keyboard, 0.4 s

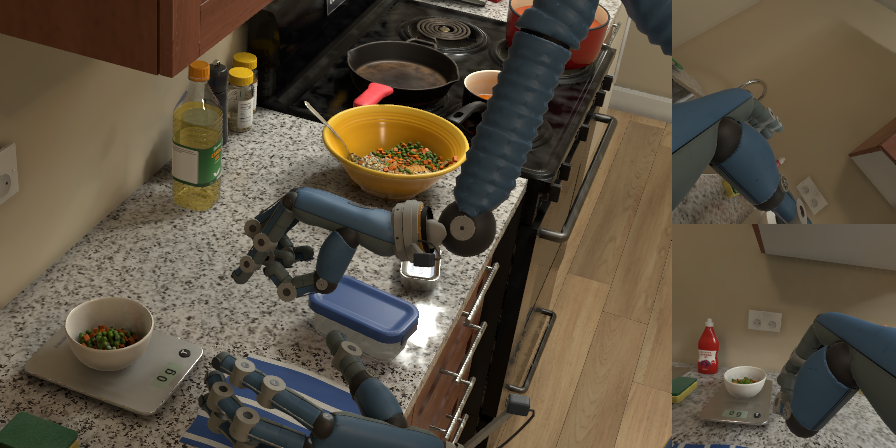R -31 968 1318, -66 74 -16, -69 -50 52, 0, tips 35 67 157, 30 96 203, 9 71 140, -18 62 119. L 15 879 1040, -62 -15 77, 73 22 64, 154, tips 26 17 196, 37 -167 199, 7 -168 200, -22 -169 194. Camera 1121, 5 55 84, 100 -9 0

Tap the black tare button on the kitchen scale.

R> z151 thumb -6 -58 7 index 8 38 -8 middle -1 80 30 ring -2 97 48
